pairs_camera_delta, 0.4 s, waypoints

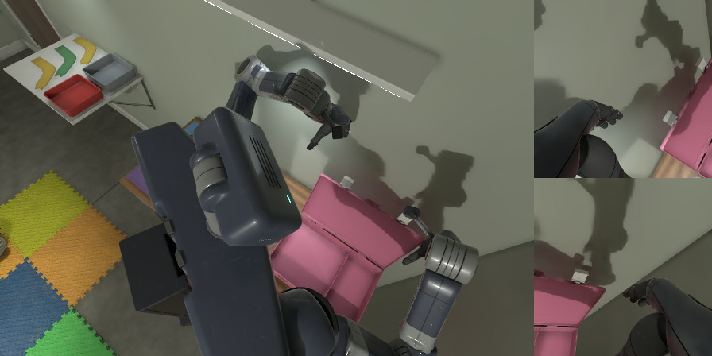R 409 190 684, -6 49 87, 89 -37 27, 96, tips 15 -12 123, 21 106 124, 4 106 125, -13 107 122, -28 104 102. L 174 -110 749, -6 49 87, -89 37 -27, 96, tips 15 12 123, 21 -106 124, 4 -106 125, -13 -107 122, -28 -104 102. Base. Camera 1161, 6 -49 -87

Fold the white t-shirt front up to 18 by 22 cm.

R: position x=+0 y=+1 z=+0 rotation rx=+0.0 ry=+0.1 rz=+0.0 | L: position x=-1 y=+0 z=+0 rotation rx=+0.0 ry=+0.1 rz=-0.1 | base forward=-93 left=+62 turn_left=+10.7
